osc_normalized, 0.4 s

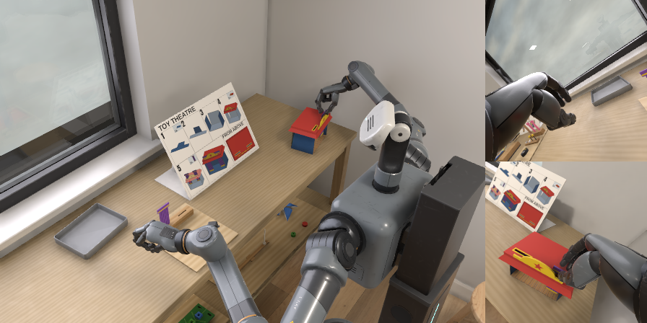R 593 -554 139, 1 29 -96, 95 30 10, 8, tips 17 34 123, 25 59 125, 6 58 124, -14 43 56. L 502 443 192, 54 23 -81, -75 -31 -58, 25, tips 17 -26 124, 25 -67 124, 6 -67 124, -13 -40 67. Base. Camera -314 947 1196, 53 -59 -61, -74 -67 0

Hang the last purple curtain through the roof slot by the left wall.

[0.016, 0.220, 0.204, 0.000, 0.000, -0.008, 0.49, 0.000, -0.048, 0.006, 0.008, 0.054, 0.000, 0.000, 0.055, 0.006, 0.000, -0.011, 0.040, 0.000, 0.000, 0.000, 0.000, 0.000, 0.000, 0.49, 0.000, 0.000, 0.000, 0.000, 0.000, 0.000, 0.000, 0.000, 0.000, 0.000, 0.000, 0.000, 0.000, 0.000, 0.000]
